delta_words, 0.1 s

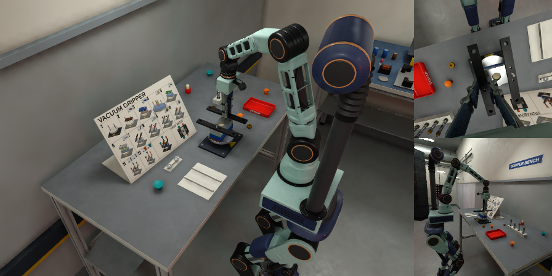R 88 855 1170, 0 100 0, -53 0 -84, 23. Base. Camera 1857, 0 65 76, 100 0 0

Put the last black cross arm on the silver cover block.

R down 1 tipaway 0 close 23 B500500500
